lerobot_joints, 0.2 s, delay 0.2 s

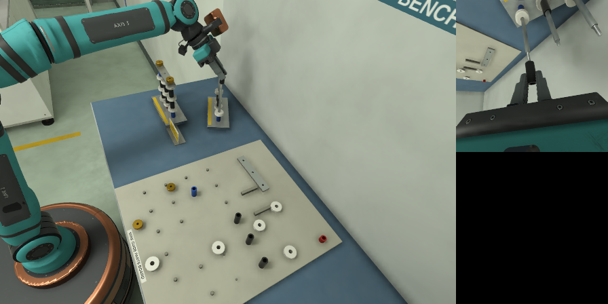R joints -1 7 83 -32 67 58, 818 -90 234, 40 -48 -78, 76 64 0, 16. Base. Camera 304 -654 701, 48 45 -75, 76 -64 10
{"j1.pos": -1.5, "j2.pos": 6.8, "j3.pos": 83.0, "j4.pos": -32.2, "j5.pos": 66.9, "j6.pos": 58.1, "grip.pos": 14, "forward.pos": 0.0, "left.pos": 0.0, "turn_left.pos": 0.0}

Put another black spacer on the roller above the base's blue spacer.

{"j1.pos": -1.5, "j2.pos": 6.7, "j3.pos": 86.2, "j4.pos": -32.9, "j5.pos": 64.3, "j6.pos": 59.9, "grip.pos": 0, "forward.pos": -0.1, "left.pos": -0.2, "turn_left.pos": 0.0}
